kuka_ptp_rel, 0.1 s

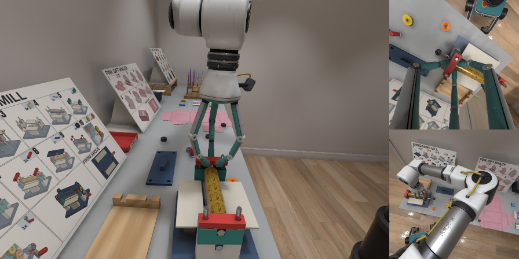R joints 87 56 -108 106 -99 70 162, 444 -225 127, 1 -1 -100, 32 95 0, 20, tips 0 -21 199, 12 8 198, -12 8 198. Torso joints 461. Base. Camera 633 127 364, -34 -86 -38, -93 35 5

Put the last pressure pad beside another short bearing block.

PTP_REL {A1 -0.07, A2 0.09, A3 0.02, A4 0.08, A5 -0.09, A6 -0.02, A7 0.02}
GRIP(4.6)
